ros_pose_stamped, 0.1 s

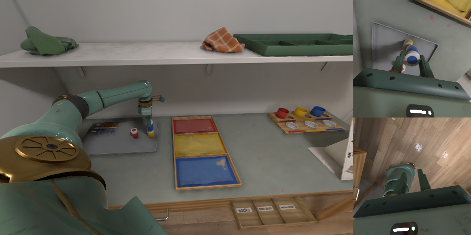R 361 -270 143, 5 0 -100, 0 -100 0, 30. L 435 545 137, 0 0 -100, -64 -77 0, 37. Base. Head 41 39. Camera 115 57 629, 58 51 -63, 66 -75 0
right_pose: {position: {x: 0.3607, y: -0.2702, z: 0.1427}, orientation: {x: 1.000, y: 0.001, z: 0.026, w: 0.002}}
right_gripper: {position: 0.0298}
left_pose: {position: {x: 0.4347, y: 0.5445, z: 0.1367}, orientation: {x: 0.939, y: -0.343, z: 0.001, w: 0.000}}
left_gripper: {position: 0.0368}
base: {forward: 0.0000, left: 0.0000, turn_left: 0.000}
head: {pan: 0.722, tilt: 0.682}

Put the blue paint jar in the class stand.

right_pose: {position: {x: 0.3609, y: -0.2706, z: 0.1425}, orientation: {x: 1.000, y: 0.001, z: 0.025, w: 0.001}}
left_pose: {position: {x: 0.4348, y: 0.5442, z: 0.1371}, orientation: {x: 0.939, y: -0.343, z: 0.000, w: 0.000}}
left_gripper: {position: 0.0313}
base: {forward: 0.0183, left: -0.0165, turn_left: 0.000}
